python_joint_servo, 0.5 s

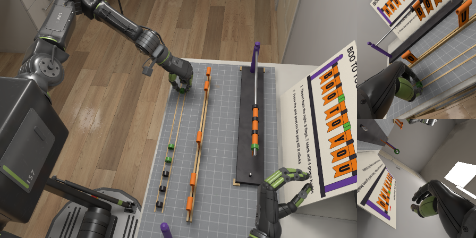R joints 71 9 -45 34 -31 54 5, 734 8 238, 83 55 12, -56 79 27, 6, tips 15 36 125, 21 58 125, 4 58 125, -13 58 122, -28 60 109. L joints 37 100 -54 122 65 -40 39, 393 425 28, 0 0 -100, -100 -1 0, 6, tips 15 -31 124, 16 -59 126, 7 -44 67, -10 -41 58, -21 -39 54. Torso joints 379. Base. Camera 561 -283 844, -16 57 -81, 98 17 -7
right.servo_j([1.244, 0.149, -0.777, 0.598, -0.548, 0.951, 0.085])
right.gripper.move(0.006)
right.move_thumb(0.015, 0.036, 0.125)
right.move_index(0.021, 0.058, 0.125)
right.move_middle(0.004, 0.058, 0.125)
right.move_ring(-0.013, 0.058, 0.122)
right.move_little(-0.028, 0.060, 0.109)
left.servo_j([0.652, 1.749, -0.944, 2.123, 1.135, -0.695, 0.674])
left.gripper.move(0.006)
left.move_thumb(0.015, -0.031, 0.124)
left.move_index(0.016, -0.059, 0.126)
left.move_middle(0.007, -0.044, 0.067)
left.move_ring(-0.010, -0.041, 0.058)
left.move_little(-0.021, -0.039, 0.054)
torso.move(0.379)
base.move(0.000, 0.000, 0.000)

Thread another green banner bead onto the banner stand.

right.gripper.move(0.007)
right.move_index(0.021, 0.057, 0.126)
right.move_little(-0.027, 0.060, 0.109)
left.servo_j([0.678, 1.776, -0.888, 2.133, 1.230, -0.747, 0.619])
left.gripper.move(0.000)
left.move_thumb(0.016, -0.042, 0.121)
left.move_index(0.018, -0.047, 0.122)
left.move_middle(0.007, -0.044, 0.063)
left.move_ring(-0.010, -0.043, 0.056)
left.move_little(-0.021, -0.041, 0.051)
